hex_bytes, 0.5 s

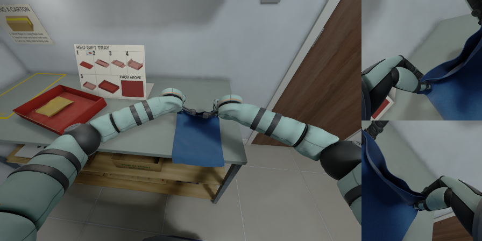R 153 462 472, 1 98 20, 7 -20 98, 0, tips 12 33 106, 19 42 105, 3 42 106. L -5 457 502, 3 98 20, -18 20 -96, 0, tips 13 -30 106, 14 -43 105, 4 -41 107. Base. Head 8 36. Camera 1311, -2 73 68, 100 3 0

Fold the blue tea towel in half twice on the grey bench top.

7FD8558117EF8027FEFFF8008008008008008008008008007FB7AC8188107FA804FFF800800800800800800800800800800800800800800
